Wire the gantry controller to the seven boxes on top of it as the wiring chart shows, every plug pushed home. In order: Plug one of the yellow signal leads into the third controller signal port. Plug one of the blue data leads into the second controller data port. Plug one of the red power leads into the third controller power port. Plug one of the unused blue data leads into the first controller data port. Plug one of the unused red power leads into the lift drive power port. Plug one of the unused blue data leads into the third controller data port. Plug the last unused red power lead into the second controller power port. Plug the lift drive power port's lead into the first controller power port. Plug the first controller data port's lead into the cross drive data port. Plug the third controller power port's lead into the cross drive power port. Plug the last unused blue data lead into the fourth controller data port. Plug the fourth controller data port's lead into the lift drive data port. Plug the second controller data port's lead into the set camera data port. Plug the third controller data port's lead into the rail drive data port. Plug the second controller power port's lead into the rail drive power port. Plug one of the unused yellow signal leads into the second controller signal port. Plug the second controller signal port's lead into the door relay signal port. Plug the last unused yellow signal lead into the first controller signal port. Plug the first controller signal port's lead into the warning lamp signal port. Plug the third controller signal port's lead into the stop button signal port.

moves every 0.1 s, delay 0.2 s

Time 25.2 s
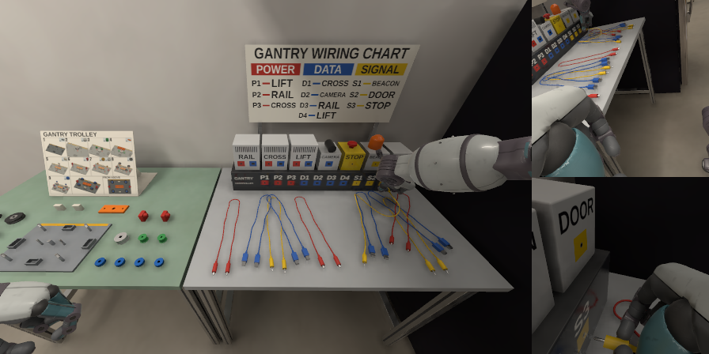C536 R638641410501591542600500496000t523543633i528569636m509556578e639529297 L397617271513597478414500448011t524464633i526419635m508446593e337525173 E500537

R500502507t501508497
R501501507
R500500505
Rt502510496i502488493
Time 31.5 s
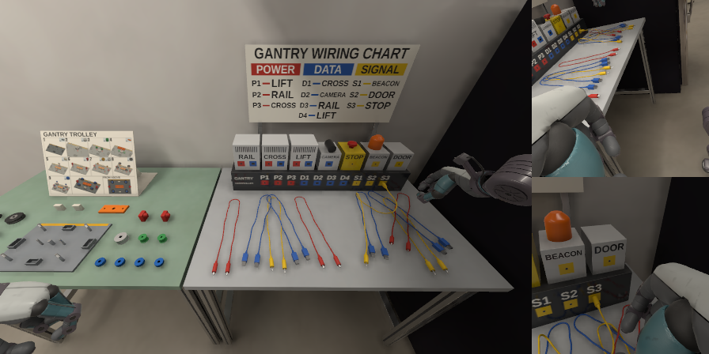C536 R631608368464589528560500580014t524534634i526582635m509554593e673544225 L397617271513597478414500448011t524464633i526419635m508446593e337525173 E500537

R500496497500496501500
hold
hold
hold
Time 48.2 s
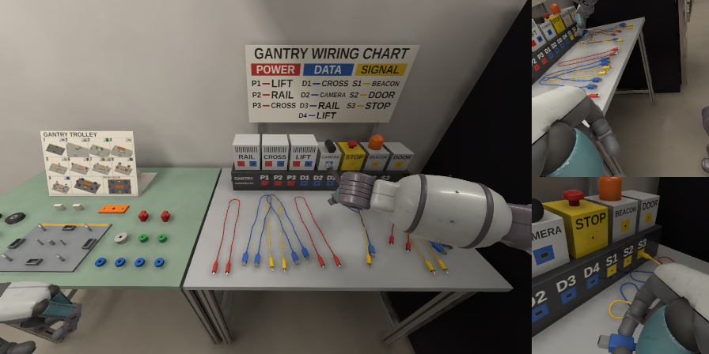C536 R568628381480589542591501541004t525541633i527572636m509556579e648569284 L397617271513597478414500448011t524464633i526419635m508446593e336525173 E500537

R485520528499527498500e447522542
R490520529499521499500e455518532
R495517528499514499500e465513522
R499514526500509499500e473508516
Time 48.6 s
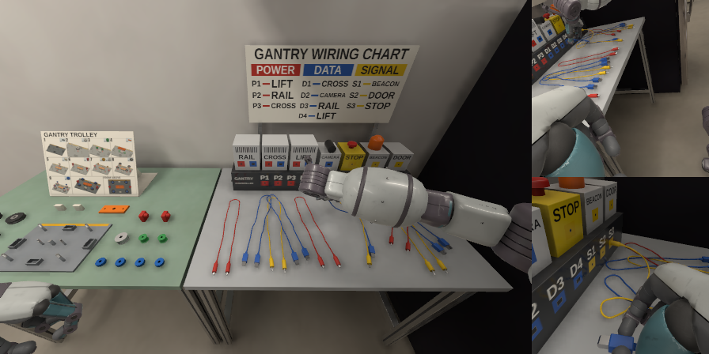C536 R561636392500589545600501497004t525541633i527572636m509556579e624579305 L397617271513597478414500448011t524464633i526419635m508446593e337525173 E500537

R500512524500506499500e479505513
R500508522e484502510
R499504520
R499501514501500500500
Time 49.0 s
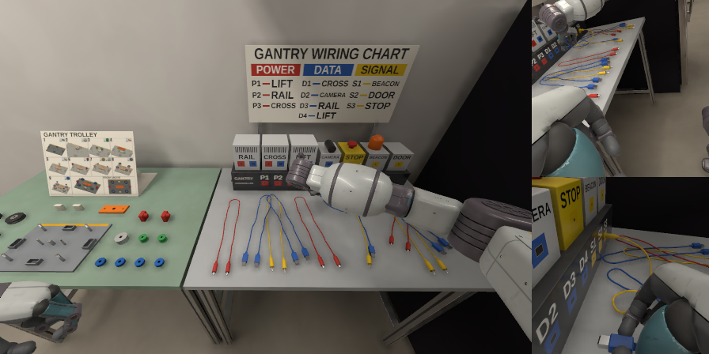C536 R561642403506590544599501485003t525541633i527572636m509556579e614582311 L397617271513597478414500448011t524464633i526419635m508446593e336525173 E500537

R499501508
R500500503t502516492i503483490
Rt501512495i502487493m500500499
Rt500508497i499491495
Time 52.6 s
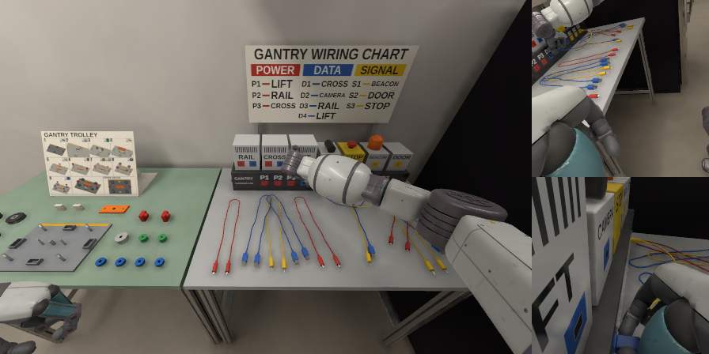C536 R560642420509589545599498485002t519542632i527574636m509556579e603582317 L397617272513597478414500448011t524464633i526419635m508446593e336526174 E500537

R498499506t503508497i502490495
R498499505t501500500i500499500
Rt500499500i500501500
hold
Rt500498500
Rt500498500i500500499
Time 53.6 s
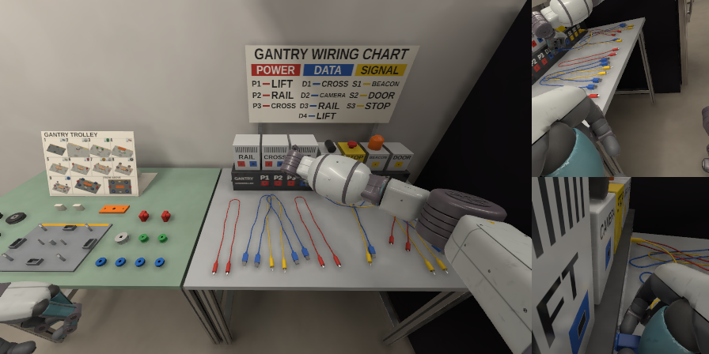C536 R559642420509589546599498485007t519540632i526578636m509556579e603582317 L397617272513597478414500448011t524464633i526419635m508446593e336526173 E500537

Rt505499501i500502500m500500507
Rt505500501i500498500m500499507e499489504
Rt505503500i501495499m500499502e500480507
R500499503t504507498i501492497m500499497e499474509
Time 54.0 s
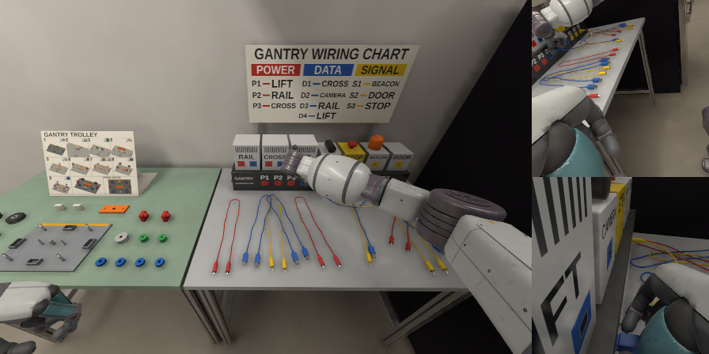C536 R559642420509589546599498486012t520537632i526582635m509555589e603580317 L397617272513597478414500448011t524464633i526419635m508446593e336526173 E500537

Rt505508498i501492497e498474509
R501499503t504506499i501495498m500500496e497475508
Rt503501500i500497499m500500496e497483506
Rt503498502i500499501m500500496
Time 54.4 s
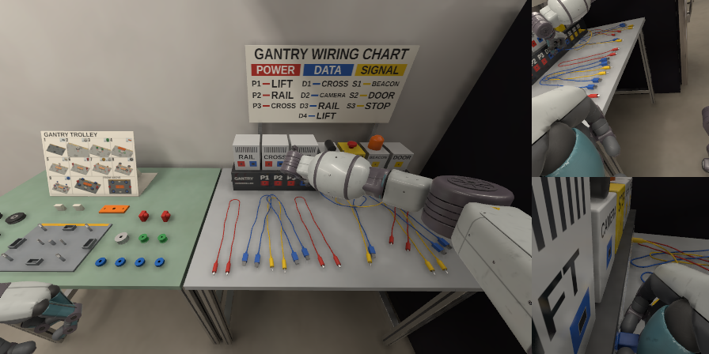C536 R559642420509588546599497486003t522543630i527577634m509554587e603570320 L397617272513597478414500448011t524464633i526419635m508446593e336526173 E500537

Rt502495503i499502502m500500496
Rm500500501
Rm500500505
Rt503498502i500499500m500500507
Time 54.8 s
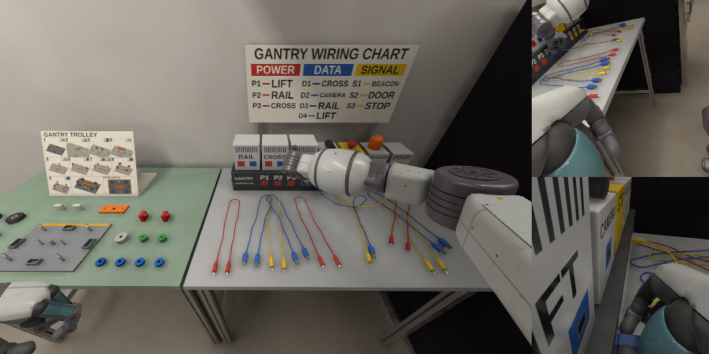C536 R559642420509588546599498486004t522542631i526578635m509554582e603568321 L397617272513597478414500448011t524464633i526419635m508446593e336526173 E500537

R500498502t503495502i500501500
R501495501t503498502i500499500m500500503
R501491494t503495501i500502500m500500502
R499489484t504498501i500499500m500500504
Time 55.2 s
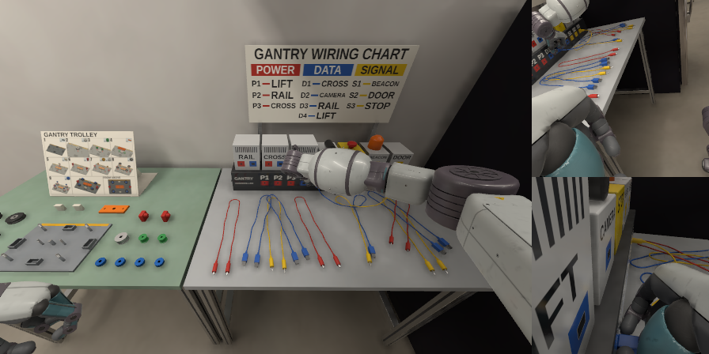C536 R560641420509588546599498486005t521541632i526578635m509554589e603568321 L397617272513597478414500448011t524464633i526419635m508446593e336526173 E500537

R499489472500499500500t502496500i500502500m500500503
R499490462500496500500e527493487
R501487458500487500500e538487480
R500483459500476500500e549482471
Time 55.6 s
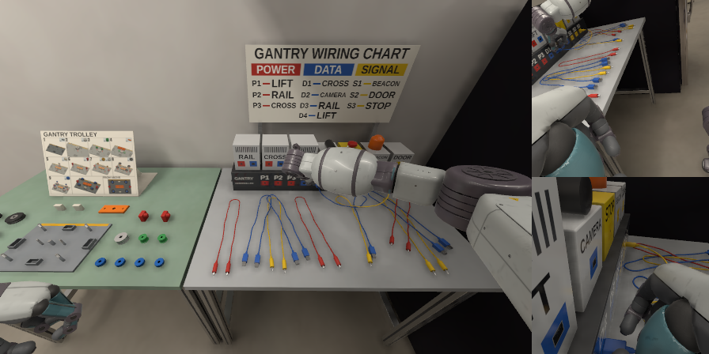C536 R559637411508588546599498487010t525537633i526579635m509554593e612566317 L397617271513597478414500448011t524464633i526419635m508446593e337526173 E500537

R501481464501469501500e554480464
R502482469501467501500e553481460
R502483475501466501500e551481456
R502485478501466501500e548483453
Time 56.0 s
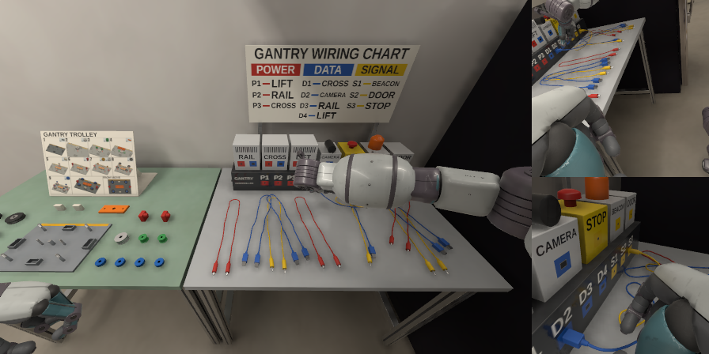C536 R559631397494588548599497516012t525535633i526580635m509554593e627560307 L397617271513597478414500448011t524464633i526419635m508446593e337526173 E500537

R502487480501466502500e544486451
R502490481501466502500e540489450
R501490484501465503500e536488451
R501493484500465503500
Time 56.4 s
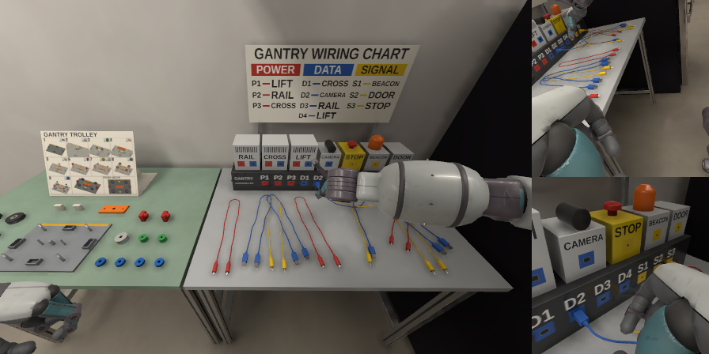C536 R558625386470587539576497565012t525535633i526580635m509554593e650553285 L397617271513597478414500448011t524464633i526419635m508446593e337526173 E500537

R501496485500465503500
R501495486500466503500
R501497488500469503500e512487477
R501497490500473503500e507485486
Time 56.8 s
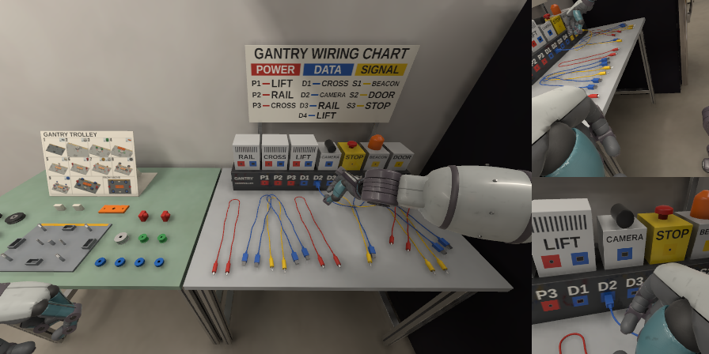C536 R558622379453586519536499593012t525535633i526580635m509554593e660549269 L397617271513597478414500448011t524464633i526419635m508446593e336525173 E500537

R501498492500476503500e503482494
R500499493500478503500e500480500
R500499494500481502500e497484505
R500500495500483501500e498495504
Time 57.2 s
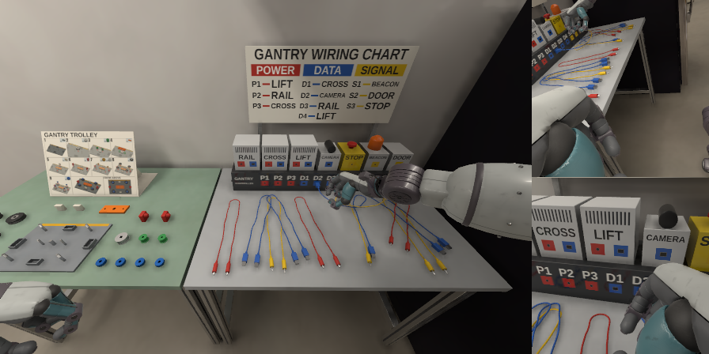C536 R558622374447585500499500600012t525535633i526580635m509554593e662542267 L397618272513597478414500448011t524464633i526419635m508446593e336526173 E500537

R500502494499483501500e500511501
R499502493499481502500e500520501
R499503491499478502500e498523504
R497504490499476502500
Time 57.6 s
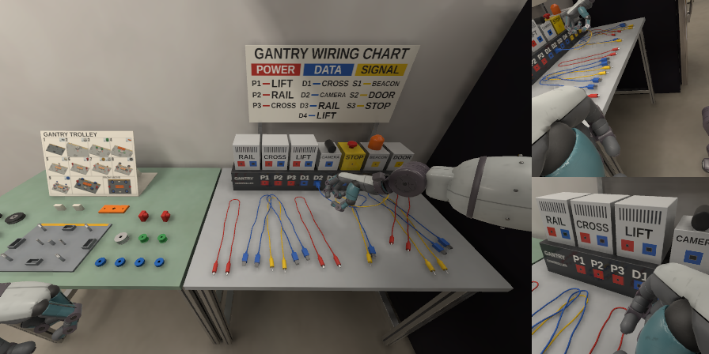C536 R558622371448584488477500597012t525535633i526580635m509554593e661542267 L397617271513597478414500448011t524464633i526419635m508446593e337526173 E500537

R496504488499472502500
R496507486499468502500
R496510485498466502500e483514528
R496512485497466501500
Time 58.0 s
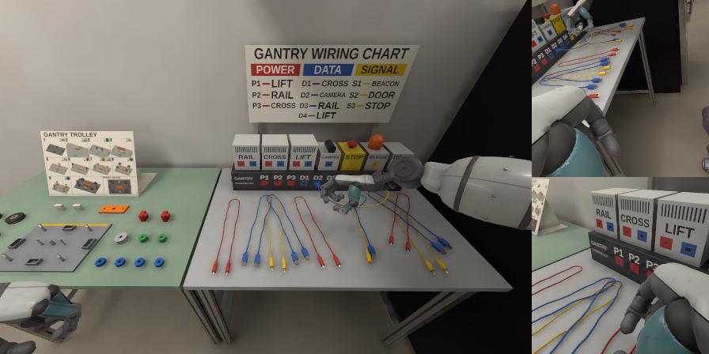C536 R557624364455583467440500580012t525535633i526580635m509554593e658552273 L397617271513597478414500448011t524464633i526419635m508446593e336526173 E500537

R496514485497466500500
R496517483497466500500
R497519482497466500500e472513534
R497520482498466500500e470509535
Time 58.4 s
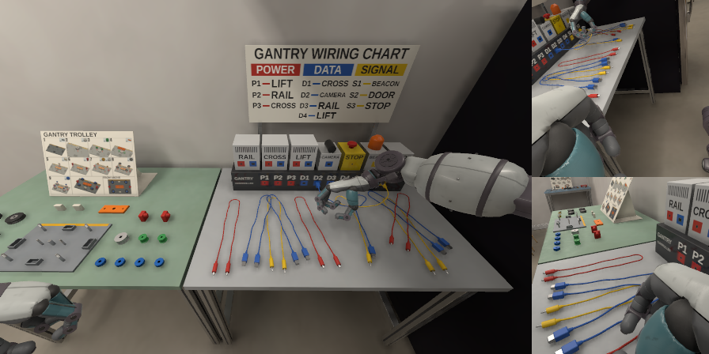C536 R556629357475582448410500543012t525535633i526580635m509554593e649558286 L397617271513597478414500448011t524464633i526419635m508446593e336525173 E500537

R496523482498468499500e470510532
R497527482498471499500e472512527
R499524486499479499500
R500516492499487498500
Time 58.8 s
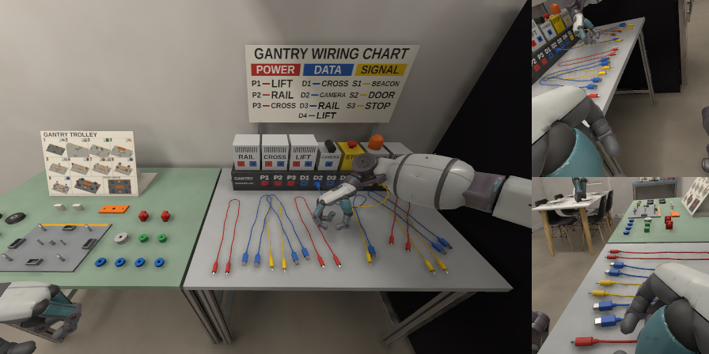C536 R556638349501580440400499498012t525535633i526580635m509554593e638563298 L397617271513597478414500448011t524464633i526419635m508446593e336526173 E500537

R501508495
R501502498500498499500
hold
hold
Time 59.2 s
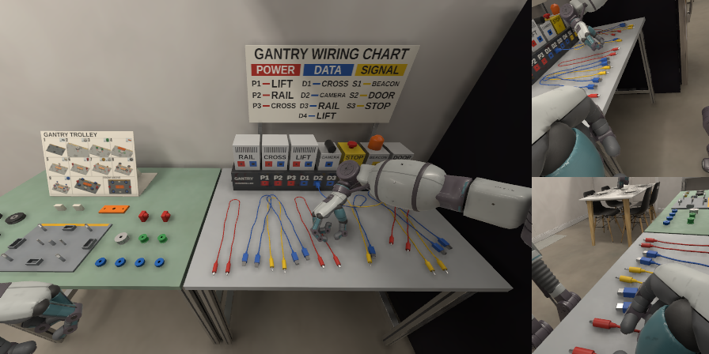C536 R556644345511580441402500482012t525535633i526580635m509554593e635565300 L397617272513597478414500448011t524464633i526419635m508446593e336526173 E500537

hold
hold
R500501496
R502502490
R505503481
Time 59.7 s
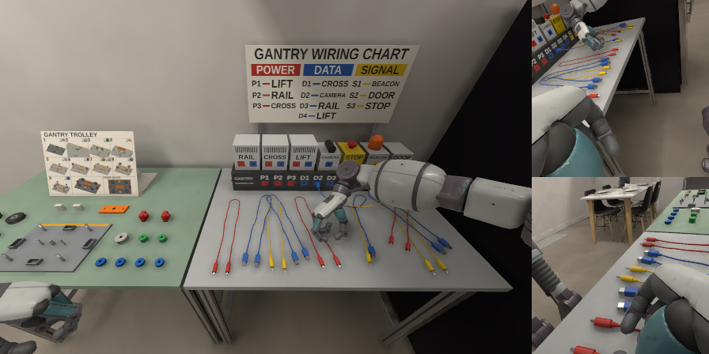C536 R556644345512580441402500481012t525535633i526580635m509554593e635565300 L397617272513597478414500448011t524464633i526419635m508446593e336526173 E500537

R507503474e517498484
R506508474e515499484
R505514478500501501500e511503487
R505516487
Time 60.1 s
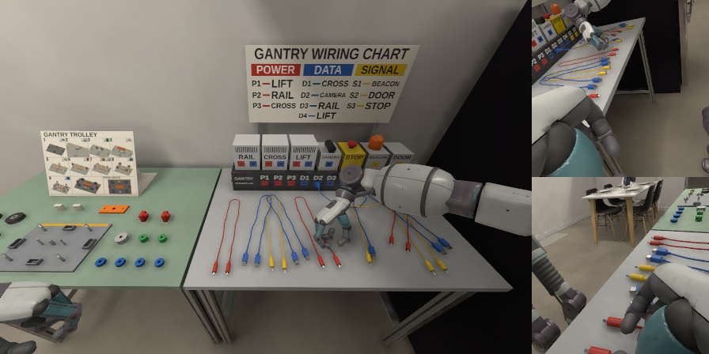C536 R558645337512580441402501481012t525535633i526580635m509554593e641564294 L397617271513597478414500448011t524464633i526419635m508446593e336525173 E500537

R507515494
R507510500
R507508501
R505506501
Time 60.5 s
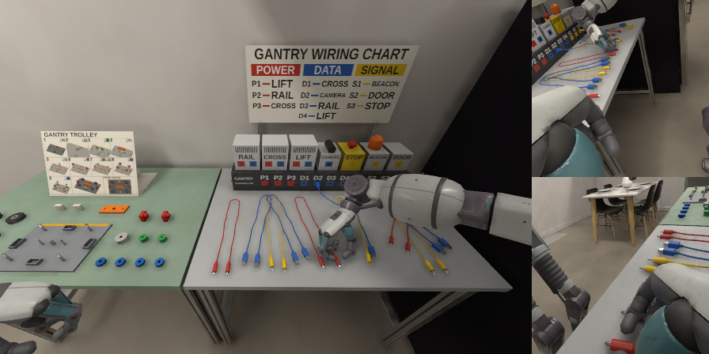C536 R561651332511580441402500482012t525535633i526580635m509554593e642567292 L397617272513597478414500448011t524464633i526419635m508446593e336526173 E500537

R502504500
hold
Rt499500500
hold
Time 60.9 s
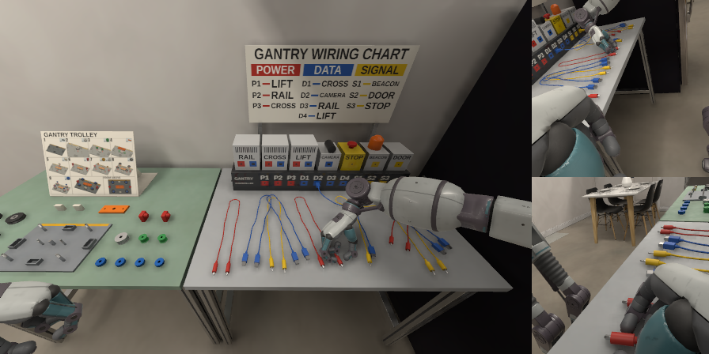C536 R562653332511580441402500482012t525535633i526580635m509554593e642567292 L397617272513597478414500448011t524464633i526419635m508446593e336526173 E500537

hold
Rt499501500
Rt499503500i500497500
Rt499505500i500495500
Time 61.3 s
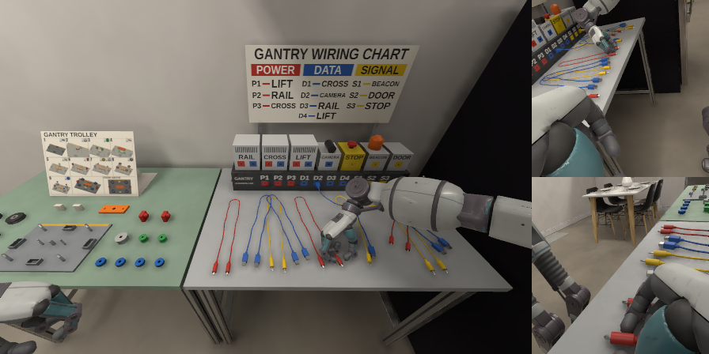C536 R562653332511580441402500482012t525535633i526580635m509554593e642567292 L397617272513597478414500448011t524464633i526419635m508446593e336526173 E500537

hold
Ri501495500
Ri501495500
Rt500502500i501495500
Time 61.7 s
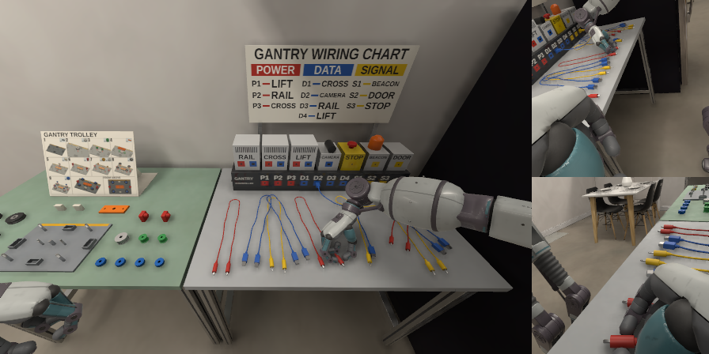C536 R562653332511580441402500482005t524539633i526576635m509554593e642567291 L397617272513597478414500448011t524464633i526419635m508446593e336526173 E500537

Rt500503500i501495500
Rt500499500i500499499
R500501500t500506497i501493496m500500498
Rt501514494i502487493m500499496
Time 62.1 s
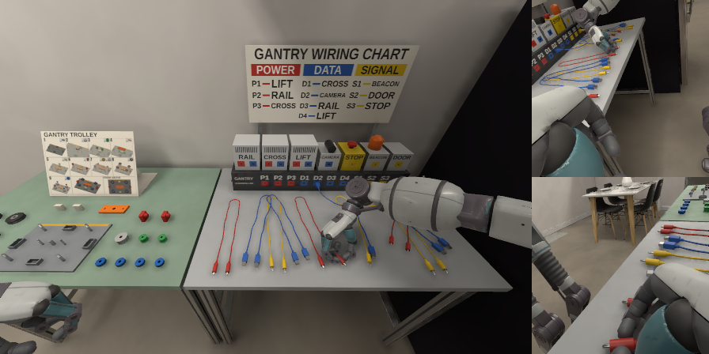C536 R562653332511580441402500482002t525541633i527571636m509554593e642567292 L397617272513597478414500448011t524464633i526419635m508446593e336526173 E500537

R500501500t501519491i503483490
R500501499t501514494i502487494m500500496
Rt500511495i501490495m500500496
Rt501512494i502488494m500500496
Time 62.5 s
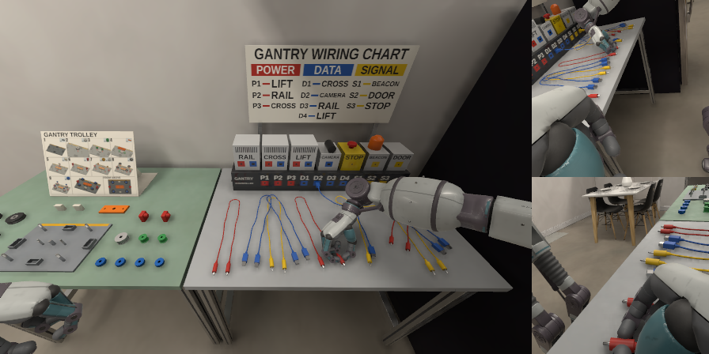C536 R562653332511580441402500482000t525542633i528570635m509553589e642567292 L397617272513597478414500448011t524464633i526419635m508446593e336526173 E500537

R500502500t501514494i503487493m500500496
Rt501516492i503485491m500500496
Rt501518491i502484490m500500496
Rm500500496
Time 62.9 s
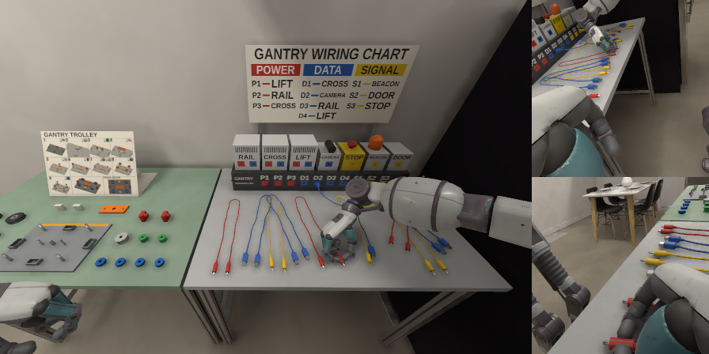C536 R562653332511580441402500482000t526542633i529569635m509554584e642568292 L397617272513597478414500448011t524464633i526419635m508446593e336526173 E500537

Rm500501497
hold
hold
Rm500501499
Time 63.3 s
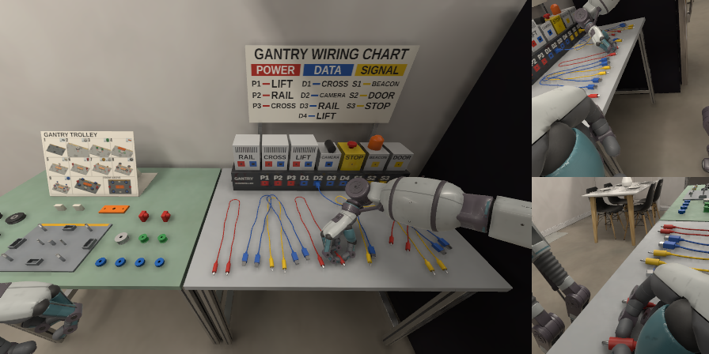C536 R562653332511580441402500482000t526543633i530569635m509554580e642568292 L397617272513597478414500448011t524464633i526419635m508446593e336526173 E500537

hold
hold
hold
hold
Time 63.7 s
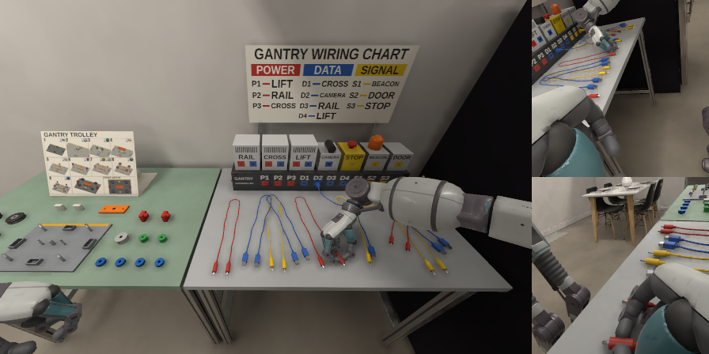C536 R562653332511580441402500482000t526543633i530569635m509555579e642568292 L397617272513597478414500448011t524464633i526419635m508446593e336526173 E500537

R500501500
R500498500
R500495500
R500490500t502516492i500486492
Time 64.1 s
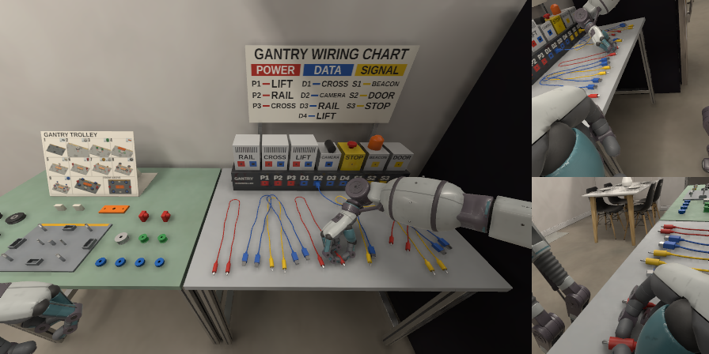C536 R562653332511580441402500482000t525543633i530569635m509556579e642568292 L397617272513597478414500448011t524464633i526419635m508446593e336526173 E500537

R500486500t502512494i500489494m500501499
R500483501499502500500t501508496i497493497m500501498
R500483504499506500500t502508496i495493496m500500499
R499480508500513500500i498493496
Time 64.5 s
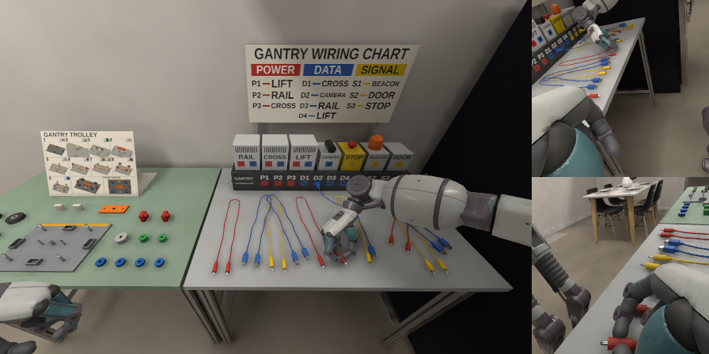C536 R562650332511580441402500482000t525542633i534568635m509556579e643566291 L397617272513597478414500448011t524464633i526419635m508446593e336526173 E500537

R498473511500521500500i501493496m500500501e518485481
R497471514501526500500t502509496m500500501e521483476
R495474515501529500500t502510495i502491495e521487473
R494480515501530500500t502512494i502489494e520490472
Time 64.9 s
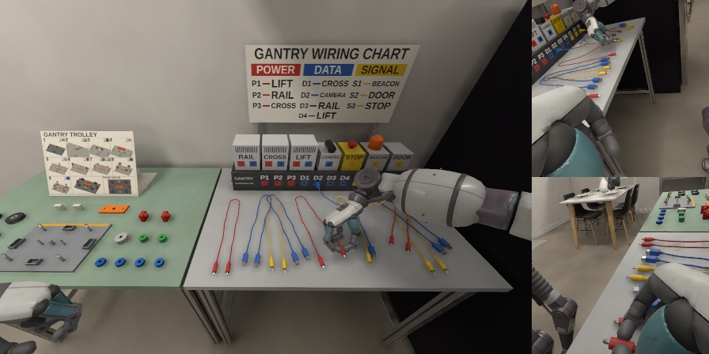C536 R561639336498580440400501505000t525543633i527569635m509556578e650560283 L397617271513597478414500448011t524464633i526419635m508446593e336526173 E500537

R493484516502530500500t502514493i502487493e518490473
R492486517502529500500t503516492i503486491
R492488517502529500500t503518491i503484490
R492490517502530500500
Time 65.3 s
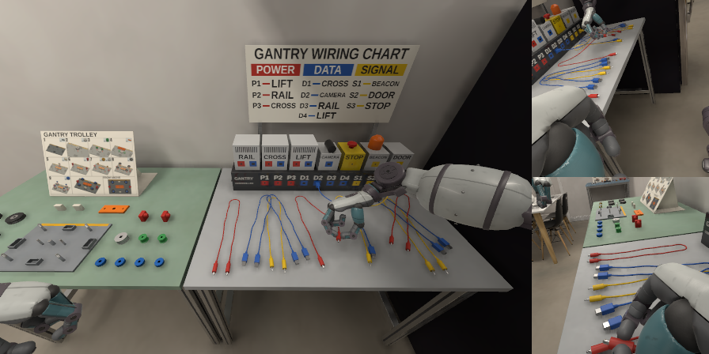C536 R557631343475581447411501545000t525543633i527569636m509556578e657556273 L397617272513597478414500448011t524464633i526419635m508446593e336526173 E500537

R492491517502530499500t503519490i503482489
R491492516502529499500i502481488e509485484
R490494513502526499500
R490495511502524499500
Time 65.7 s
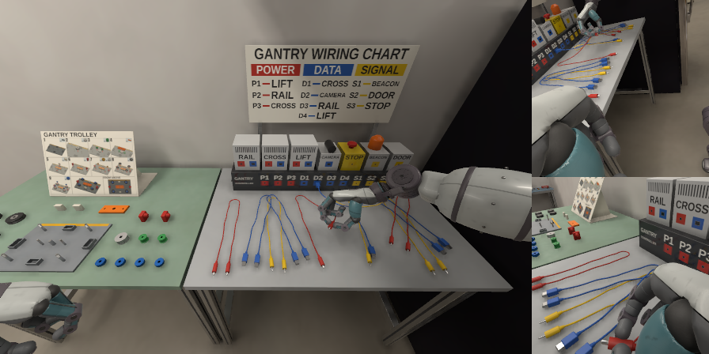C536 R553627350459582460433502574000t525543633i530570636m509556578e661554267 L397617272513597478414500448011t524464633i526419635m508446593e336526173 E500537

R491497510502521498500
R492497509502519499500
R492498509501518499500e500500500
R492499510501519499500e500510500
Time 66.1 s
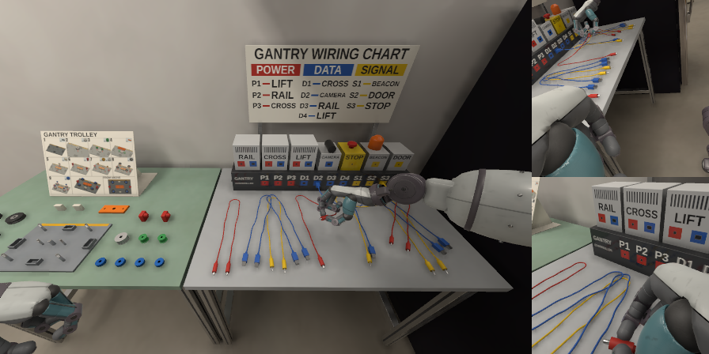C536 R549625356449584479465502594000t525543633i527570636m509556578e663547265 L397617272513597478414500448011t524464633i526419635m508446593e336526173 E500537

R492498512501520498500e499520501
R492498512501521498500e496522505
R491499514501524498500
R489501515501527498500
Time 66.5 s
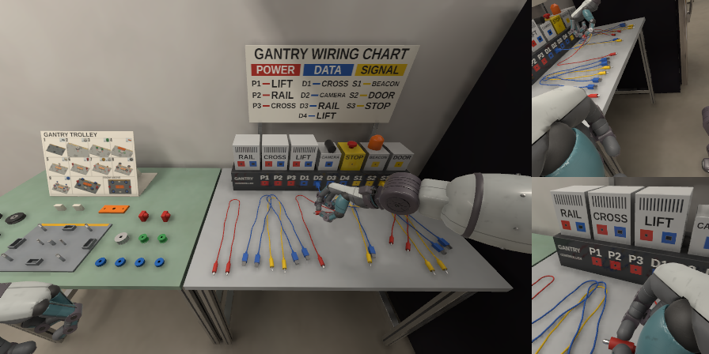C536 R546624361447584492488502599000t525543633i527570636m509556578e662551265 L397617271513597478414500448011t524464633i526419635m508446593e336526173 E500537

R487501517500529498500
R487501517500530497500
R487503517500530497500
R487506516500529497500
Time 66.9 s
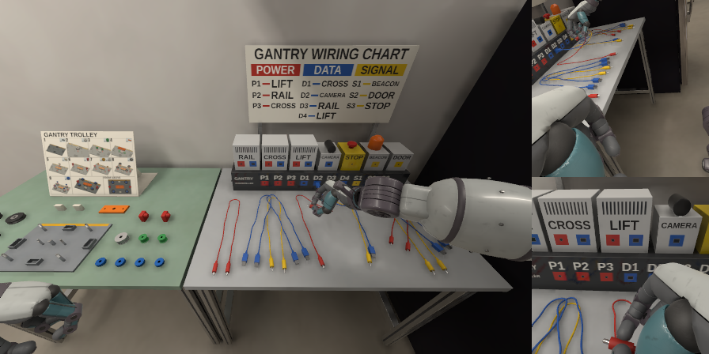C536 R542624368449585512525502597000t525543633i527570636m509556578e658559272 L397617272513597478414500448011t524464633i526419635m508446593e336526173 E500537

R487508516500529497500
R487509516499529497500
R486510517499530497500e453519546
R486511517498530497500e449518544
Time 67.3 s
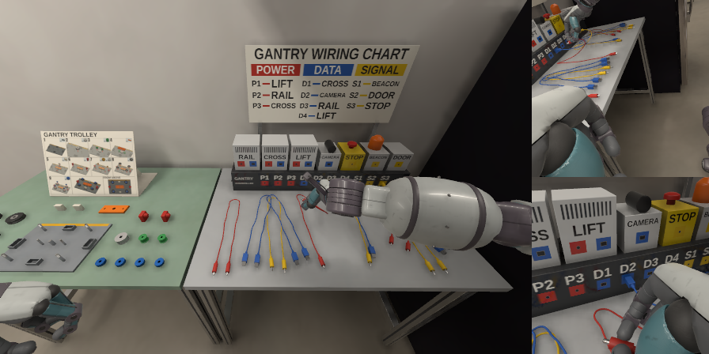C536 R537626376462587532566501575000t525543634i527570636m509556578e641569292 L397617272513597478414500448011t524464633i526419635m508446593e336526173 E500537

R487512518498530497500e448518540
R489514519498529498500e447519535
R489516522498529498500e445520532
R489518526498528498500e443520528
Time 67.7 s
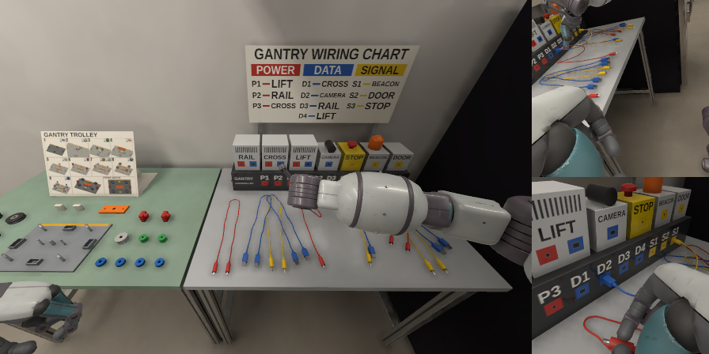C536 R533630383477588542589501545000t525543634i527570636m509556578e626575305 L397618272513597478414500448011t524464633i526419635m508446593e336526173 E500537

R491519529499523498500e450517522
R494518530499517498500e460512516
R498516527500511499500e470508512
R500511526500507499500e478503508
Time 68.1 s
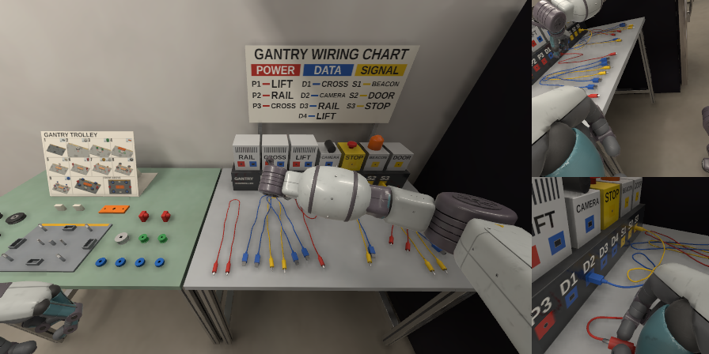C536 R530638396497589546600501506000t525543634i527570636m509556578e601584317 L397618272513597478414500448011t524464633i526419635m508446593e337526173 E500537

R501507523500504500500e483500506
R500504520e488499505
R500504514
R500503508
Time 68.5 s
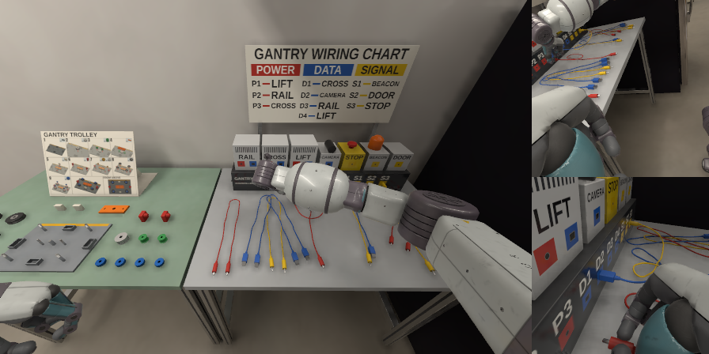C536 R530642406502589545600500496000t525543634i527570636m509556578e593585320 L397618272513597478414500448011t524464633i526419635m508446593e336526173 E500537

R500500504t503518491i504482488
R500500501t502514493i503486491m500500499
Rt502509496i502489494
Ri502490494
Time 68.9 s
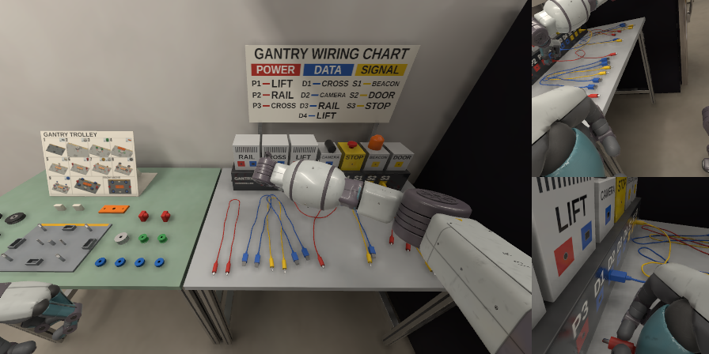C536 R530643409502589545600500496000t525543634i527570636m509556578e592584320 L397617271513597478414500448011t524464633i526419635m508446593e336526173 E500537

hold
Rm500500501
R500499502500499500500
R499498506500497500500
R499496509500496500500
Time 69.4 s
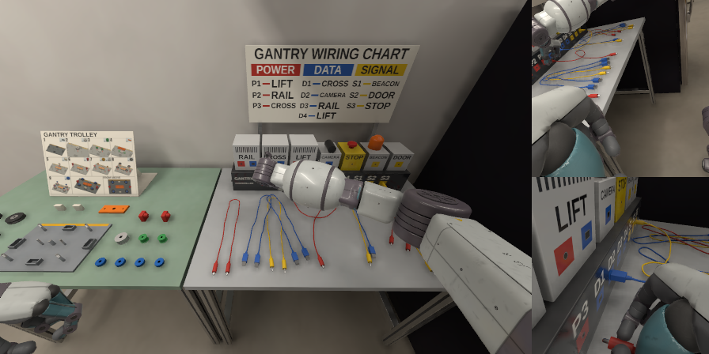C536 R530643409501589545600500496000t526543634i527570636m509556578e592584320 L397617271513597478414500448011t524464633i526419635m508446593e336526173 E500537

R499496510500496500500
R499496509500496500500
R499498508
R499499506
